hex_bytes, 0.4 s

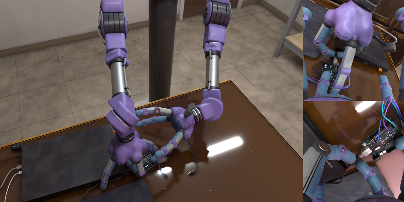R -71 893 499, 5 100 -7, 62 -9 -78, 5, tips 0 -7 162, 119 4 175, 2 17 161, -119 0 176. L -6 791 563, -90 15 -41, -28 -91 29, 187, tips 0 110 179, 110 0 179, 2 -97 183, -110 0 179. Camera 904, 0 73 69, 100 -1 0

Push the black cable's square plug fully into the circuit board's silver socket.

80680A8167C87EC807FFF8008008008008008008008008008008008007FE8008058008008000008008008008008008007F278D7A2800800800
